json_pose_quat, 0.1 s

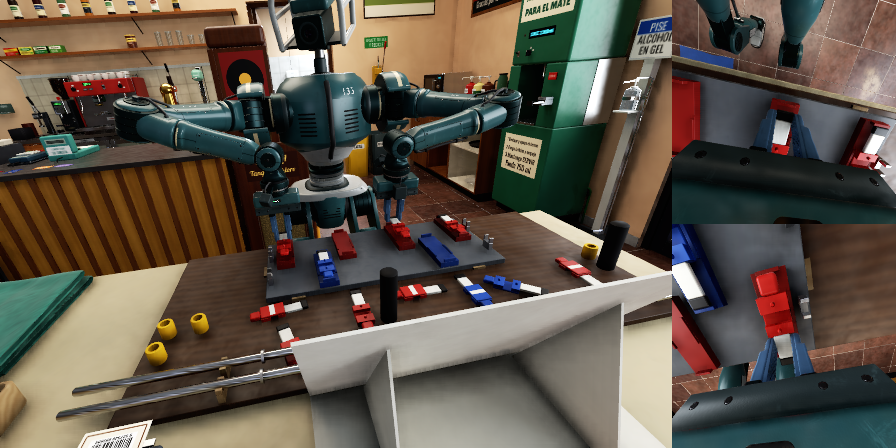R 314 -175 74, 0 0 -100, 0 -100 0, 21. L 294 135 74, -14 -1 -99, 0 100 -1, 23. Base. Camera 1054 -136 438, -90 13 -43, 17 98 -7
{"right": {"position": [0.314, -0.175, 0.074], "rotation": [0.000, 1.000, 0.000, -0.002], "gripper": 0.021}, "left": {"position": [0.294, 0.135, 0.074], "rotation": [0.072, 0.000, -0.997, 0.003], "gripper": 0.023}, "base": [0.000, 0.000, 0.000]}

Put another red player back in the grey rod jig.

{"right": {"position": [0.315, -0.175, 0.071], "rotation": [0.000, 1.000, 0.000, -0.012], "gripper": 0.000}, "left": {"position": [0.294, 0.135, 0.071], "rotation": [0.076, 0.000, -0.997, 0.001], "gripper": 0.000}}
